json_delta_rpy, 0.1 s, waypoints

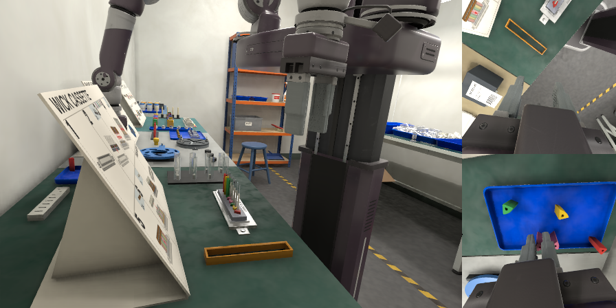R 422 -384 54, 0 0 -100, 97 -23 0, 13. L 267 191 232, 0 0 -100, -100 -8 0, 50. Base. Camera 607 459 284, -58 -78 -24, -81 58 6

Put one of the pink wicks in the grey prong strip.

{"right": {"position": {"x": 0.4, "y": 0.2, "z": 24.1}, "grip": 0.10}, "left": {"position": {"x": -0.4, "y": -0.1, "z": 0.2}, "rotation": {"roll": -0.4, "pitch": 0.3, "yaw": 0.1}}, "base": {"forward": -0.2, "left": 0.2, "turn_left": 0.0}}
